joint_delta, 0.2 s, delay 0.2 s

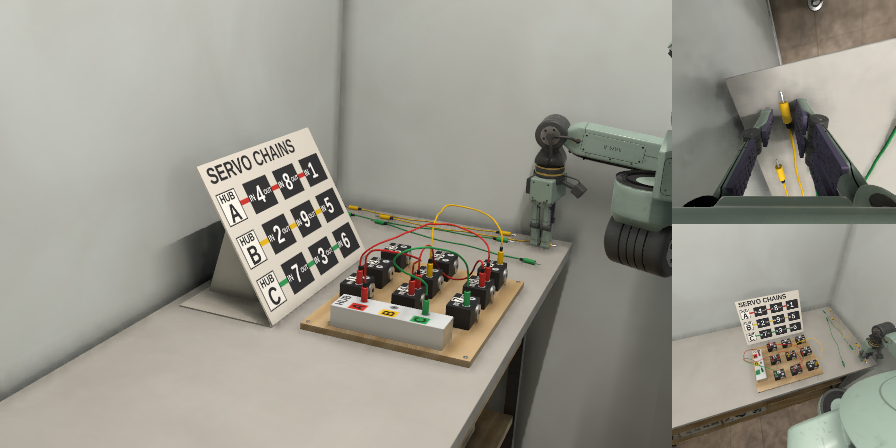R joints 115 97 -80 115 -83 97 -166, 459 -383 22, -2 -7 -100, 23 97 -7, 27. Torso joints 601. Base. Camera 175 1448 604, 38 -87 -30, -91 -41 3

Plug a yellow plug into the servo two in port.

R498500500499500500501481 B500500500
